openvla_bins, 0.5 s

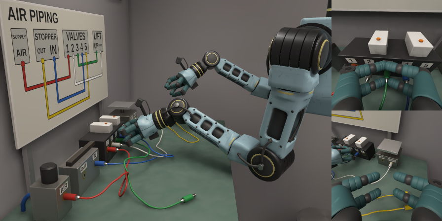R 5 -70 1175, -80 60 -4, -23 -25 94, 22, tips 19 -19 109, 19 19 109, -19 19 109, -19 -19 109. L -153 87 956, -91 38 17, 8 -25 97, 0, tips 19 3 109, 19 -6 110, -19 -9 111, -19 10 109. Base. Camera 380, 0 -97 -25

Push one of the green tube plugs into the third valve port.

127 129 128 128 128 128 49 128 128 128 128 128 128 128 128 128 128 128 128 136 127 127 128 128 128 0 128 128 128 128 128 128 128 128 128 128 128 128 128 128 128
